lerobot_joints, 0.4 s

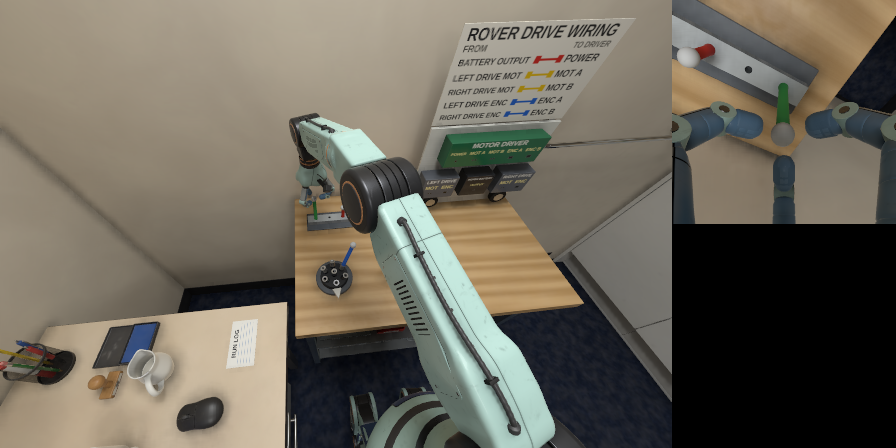R joints -19 58 44 -2 72 -70, 635 218 127, 0 0 -100, 2 100 0, 36, tips 0 -26 133, 23 13 132, -22 13 132. Torso joints 281. Base. Camera 47 202 726, 62 -6 -78, -10 -99 0
{"j1.pos": -18.6, "j2.pos": 57.8, "j3.pos": 43.7, "j4.pos": -2.5, "j5.pos": 71.6, "j6.pos": -69.7, "grip.pos": 25, "thumb_x.pos": 0.0, "thumb_y.pos": -26.0, "thumb_z.pos": 132.8, "index_x.pos": 23.1, "index_y.pos": 12.8, "index_z.pos": 132.3, "middle_x.pos": -22.4, "middle_y.pos": 12.9, "middle_z.pos": 132.2, "t1.pos": 281.5, "forward.pos": 0.0, "left.pos": 0.0, "turn_left.pos": 0.0}

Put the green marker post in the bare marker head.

{"j1.pos": -18.5, "j2.pos": 59.3, "j3.pos": 44.8, "j4.pos": -2.5, "j5.pos": 68.9, "j6.pos": -69.7, "grip.pos": 16, "thumb_x.pos": 0.0, "thumb_y.pos": -20.0, "thumb_z.pos": 132.8, "index_x.pos": 16.7, "index_y.pos": 9.5, "index_z.pos": 132.4, "middle_x.pos": -15.9, "middle_y.pos": 9.7, "middle_z.pos": 132.3, "t1.pos": 281.5, "forward.pos": -0.2, "left.pos": 0.0, "turn_left.pos": 0.0}
